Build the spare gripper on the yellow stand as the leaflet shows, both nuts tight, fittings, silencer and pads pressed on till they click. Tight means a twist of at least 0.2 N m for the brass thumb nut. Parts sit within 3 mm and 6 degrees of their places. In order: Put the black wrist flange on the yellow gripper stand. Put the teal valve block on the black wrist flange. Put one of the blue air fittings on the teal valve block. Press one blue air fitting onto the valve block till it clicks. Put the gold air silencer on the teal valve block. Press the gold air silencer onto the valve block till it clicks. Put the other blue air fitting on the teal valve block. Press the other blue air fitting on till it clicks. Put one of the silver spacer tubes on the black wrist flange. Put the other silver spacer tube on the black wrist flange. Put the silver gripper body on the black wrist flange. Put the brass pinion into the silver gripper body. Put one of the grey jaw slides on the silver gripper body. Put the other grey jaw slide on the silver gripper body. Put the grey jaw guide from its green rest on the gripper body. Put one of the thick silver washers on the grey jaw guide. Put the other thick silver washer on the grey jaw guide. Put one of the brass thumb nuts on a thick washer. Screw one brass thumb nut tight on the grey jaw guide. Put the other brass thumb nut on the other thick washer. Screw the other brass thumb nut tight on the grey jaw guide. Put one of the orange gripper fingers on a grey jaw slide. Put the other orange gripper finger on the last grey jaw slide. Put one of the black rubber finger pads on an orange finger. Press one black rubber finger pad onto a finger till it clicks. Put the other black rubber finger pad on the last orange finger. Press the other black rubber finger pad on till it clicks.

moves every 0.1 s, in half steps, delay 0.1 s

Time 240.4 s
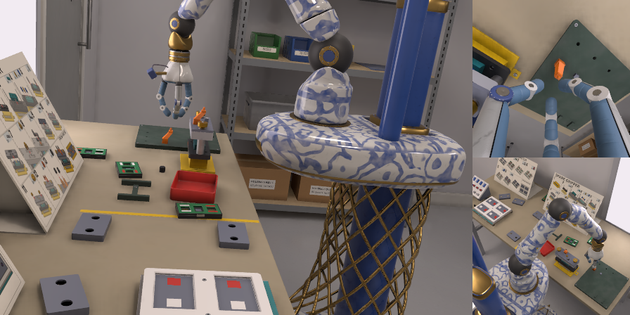C517 R463588624501600499477501597024t500480647i517510647m483510647e508462601

R495514507
hold
hold
R500506497500514500500
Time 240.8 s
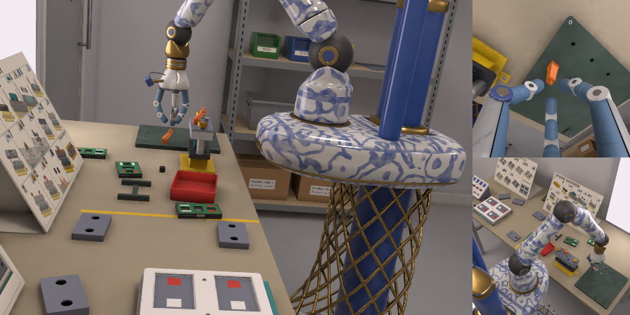C517 R462589625501600499476501597024t500480647i517510647m483510647e507463602

R500512497500524500500
R500518497501516501500
R501522499501506501500
R500524500
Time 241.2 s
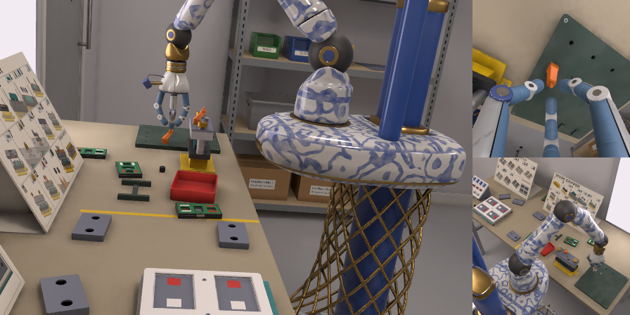C517 R462593624500600500488500599024t500480647i517510647m483510647e505465601

R500522500t500503500i497498500m502499500
R500516500t500505500i496497500m504498500
R500510500t500505500i495497500
Rt500505500i495497500m504498500
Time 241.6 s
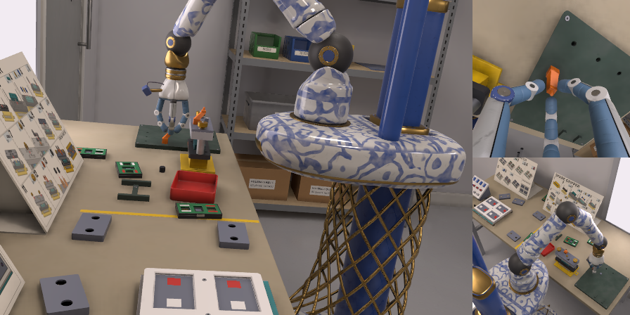C517 R462597624500600500488500599017t500484647i514508647m486508647e503467602

Rt500505500i495497500m504497500
Rt500505500i499500500m501500500
Rt500503500i500500499
R500498500t500503498i494497497m506497497
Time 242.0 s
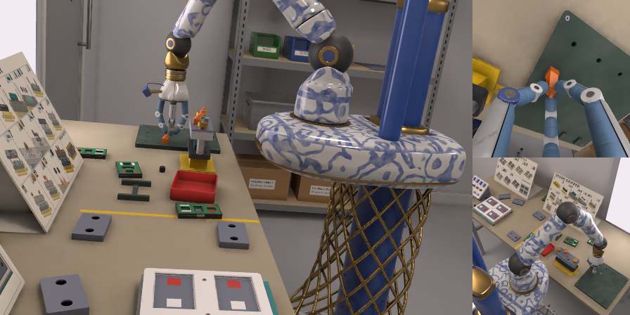C517 R462597624500600500488500599012t500488647i513508647m486508647e503467602

R500484500t500505496i489493494m510494494
R500462500t500505497m511494495
R501432499i490495495m510495495
R501410499m509496496
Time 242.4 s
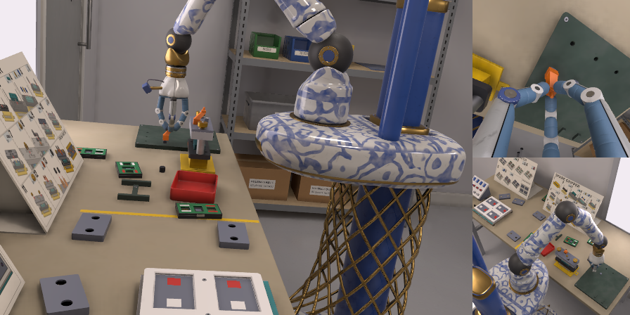C517 R462589624500600500488500599009t500488646i511505647m488506646e507463600

R503398500i490497496
R501396499499494499500
R504400496499476499500i490497495
R508408491499456499500
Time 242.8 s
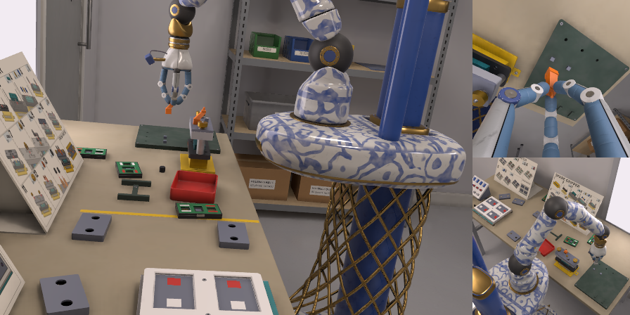C517 R462566624499600500480500598009t500489646i511506647m488506646e520453596

R512436484499436499500
R514464480500420500500
R515484478500414500500
R517496477500414500500
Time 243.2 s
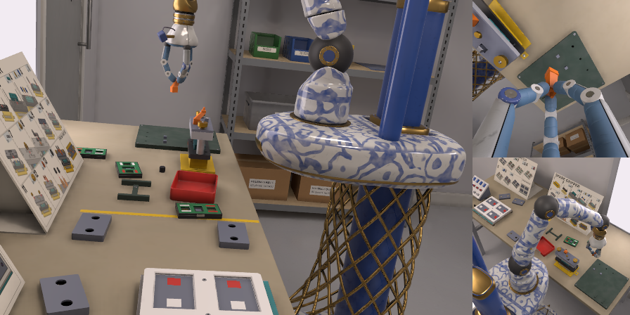C517 R465557619499600499430500572009t500489646i511506647m488506646e529448595

R517500477500412500500
R515500478500414500500
R515500478500414500500i490497495m510497495
R515500478500412500500
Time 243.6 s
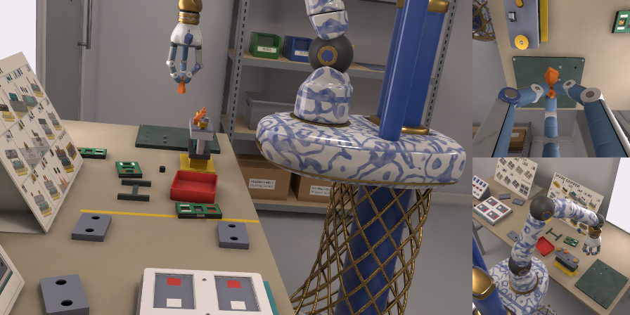C517 R469557614499600499401499513009t500489646i511506647m488506646e533447595

R515500478500412500500
R515500478500414500500
R514498477500414500500
R515500478500414500500
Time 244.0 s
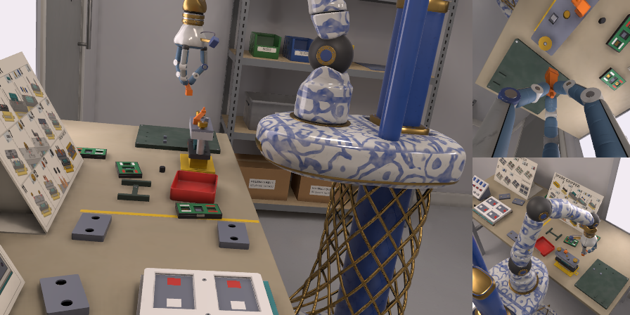C517 R472557610499600498410499456009t500489646i511506647m488507646e536445594

R515500478501414501500
R517500477501414501500
R519500473500414500500
R522502467500414500500
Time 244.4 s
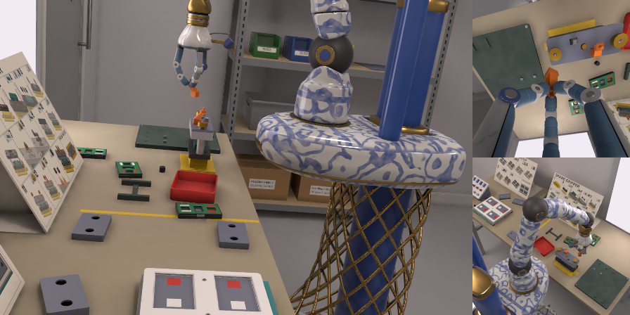C517 R476557604499600498465498406009t500489646i511506647m488507646e540444593

R531508456500424500500
R538512447501438501500
R534512451500462500500
R525508465499484499500
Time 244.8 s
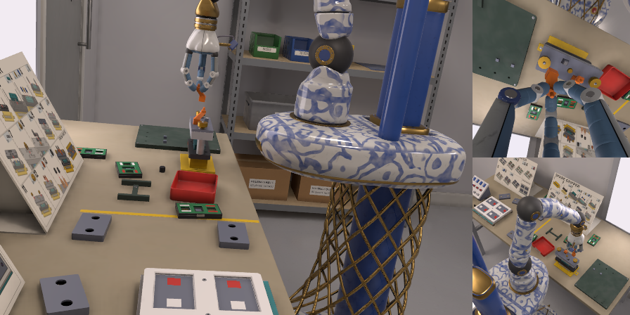C517 R484559594499600499511499401009t500489646i511506647m488507646e545443589

R512504484t500504498i489498495
R503500495499500501500
hold
R500500500
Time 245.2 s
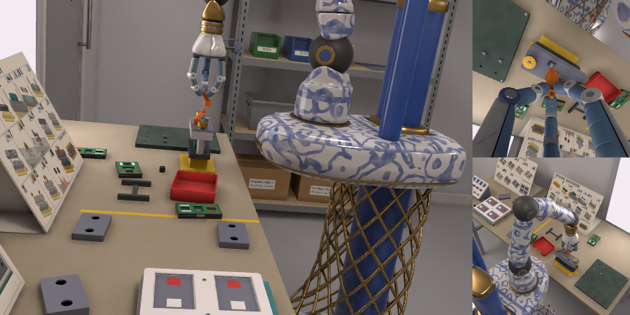C517 R485560591499600498512498401009t500489646i511506647m488507646e547442588

R500502500
R499514501499500496500
R500524503498500491500
R498528504496500490500
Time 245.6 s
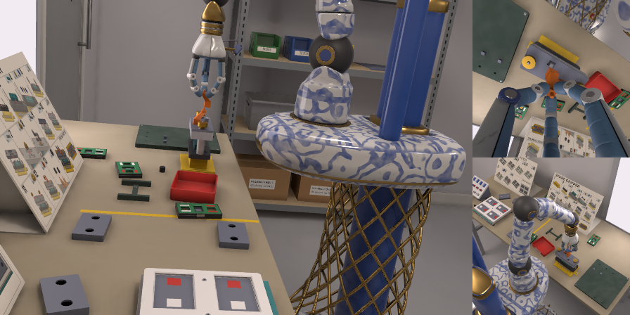C517 R485562592501600497512497401009t500489646i511506647m488507646e543443590

R498526504496500493500
R499522501
R500516500
R501510499500500500500
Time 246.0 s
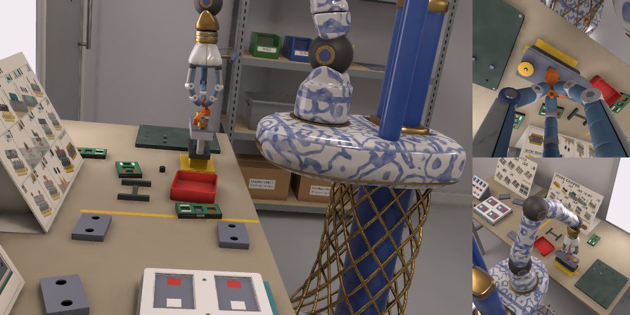C517 R485567592506600495512494401009t500489646i511506647m488507646e537445593

R500508500
R500506500
R500504500
hold
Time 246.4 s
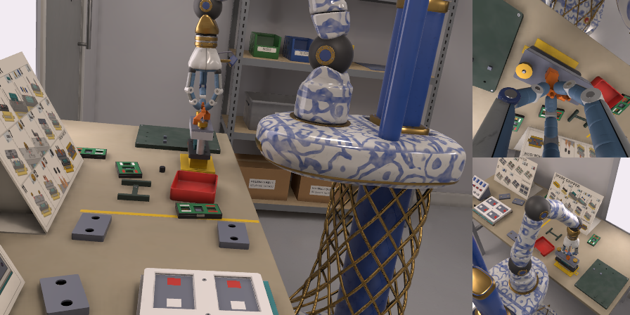C517 R485569592506600495512494401009t500489646i511506647m488507646e536446593

hold
hold
R501504501t500503498m511498495
R501508501497500500500
R500508500
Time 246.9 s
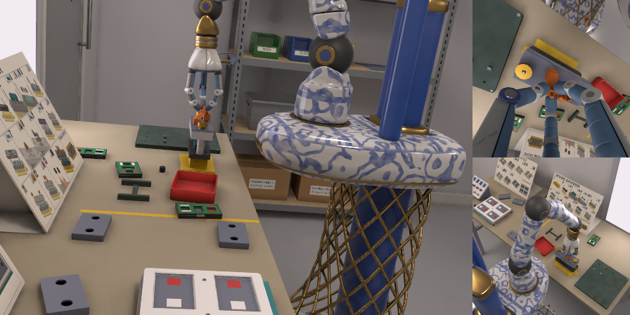C517 R485570592506600494512494401009t500489646i511506647m488507646e535446594

R500506500t500503499
hold
hold
Rt500501500i494499498m505499498
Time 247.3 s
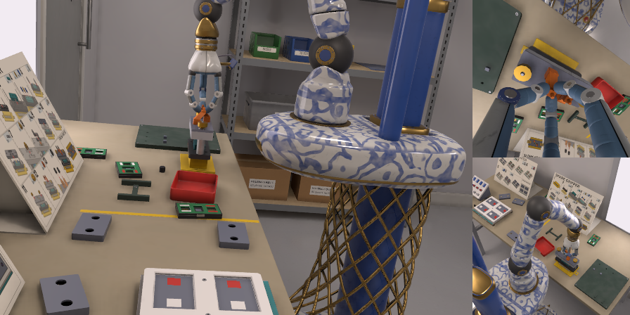C517 R485571592506600494512493401009t500489646i511507647m488507646e535446594

Rt500500499i500499500m501500500
Rt500499500i501500500m499500500
Rt500498500i502501500m499501500
Rt500497500i502502500m498501500
